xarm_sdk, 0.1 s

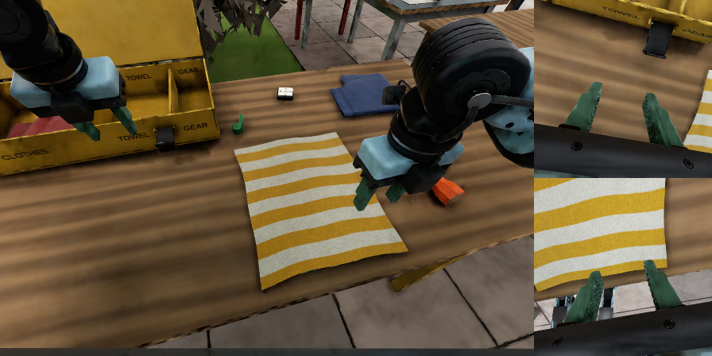R 418 -177 122, 0 0 -100, 26 -97 0, 49. L 524 265 173, 25 7 -96, 26 -97 0, 50. Base. Head 0 52. Camera 210 0 439, 62 0 -79, 0 -100 0
right.set_servo_cartesian([417.8, -176.7, 121.8, -180.0, -0.2, 14.8])
right.set_gripper_position(379)
left.set_servo_cartesian([524.1, 265.2, 172.6, -179.8, -15.2, 14.8])
left.set_gripper_position(383)
base.move(0.0, 0.0, 0.0)
head.move(0.0, 51.9)

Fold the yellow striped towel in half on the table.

right.set_servo_cartesian([417.8, -175.7, 120.8, -180.0, -0.2, 14.8])
left.set_servo_cartesian([526.1, 261.2, 171.6, -179.8, -15.2, 14.8])
base.move(0.0, 0.2, 0.0)
